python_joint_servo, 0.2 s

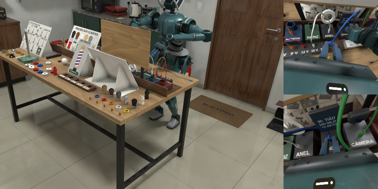R joints 94 -7 -124 58 -129 50 95, 680 48 92, 80 0 -61, 0 -100 0, 12. L joints 93 63 -99 119 -133 45 55, 549 206 181, 75 -27 -61, -34 -94 0, 16. Torso joints 360. Base. Camera 2203 1553 872, -68 -59 -44, -67 74 4
right.servo_j([1.640, -0.123, -2.170, 1.014, -2.246, 0.867, 1.660])
right.gripper.move(0.012)
left.servo_j([1.630, 1.100, -1.734, 2.070, -2.320, 0.786, 0.966])
left.gripper.move(0.016)
torso.move(0.360)
base.move(0.000, 0.000, 0.000)

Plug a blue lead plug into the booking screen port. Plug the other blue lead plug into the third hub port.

right.servo_j([1.611, -0.117, -2.145, 1.004, -2.280, 0.874, 1.653])
right.gripper.move(0.000)
left.servo_j([1.631, 1.100, -1.734, 2.070, -2.320, 0.786, 0.966])
left.gripper.move(0.000)
